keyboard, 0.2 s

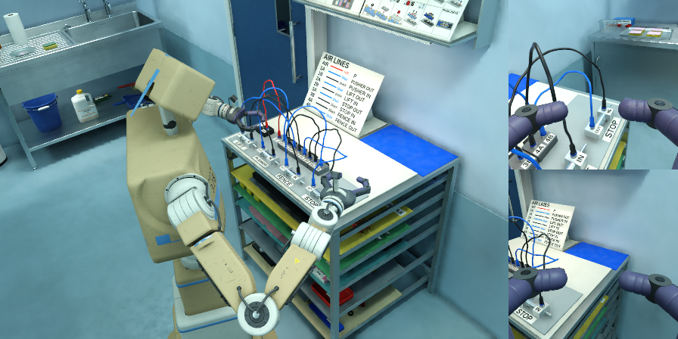R 190 783 1026, 45 8 89, 89 0 -45, 40, tips 0 -29 130, 0 28 131. L -61 862 1496, 86 16 -49, -50 0 -87, 40, tips 0 28 130, 0 -28 131. Base. Camera 1157, -6 58 81, 99 10 0

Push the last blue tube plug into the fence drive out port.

R> x1 L> a7 f10 s9 e4 j1 x1
